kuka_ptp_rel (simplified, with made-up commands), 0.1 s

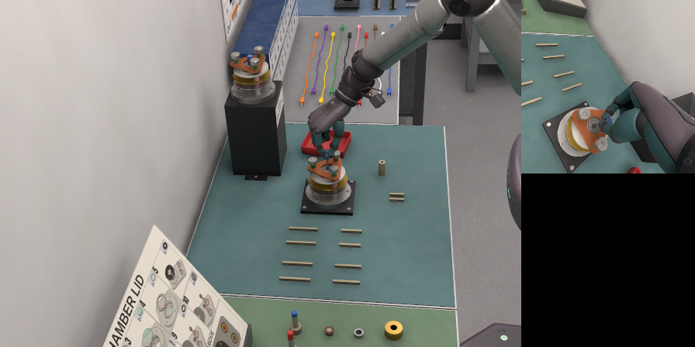R joints -3 38 -27 102 78 45 -109, 571 -53 144, 2 1 -100, 83 56 2, 0, tips 17 39 124, 17 53 124, 7 45 63, -10 43 56, -22 42 51. Torso joints 752. Base. Camera 308 1378 1180, 23 -77 -60, -97 -23 -8

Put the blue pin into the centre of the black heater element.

PTP_REL {A1 0.11, A2 0.19, A3 0.15, A4 0.04, A5 0.27, A6 -0.11, A7 -0.32}
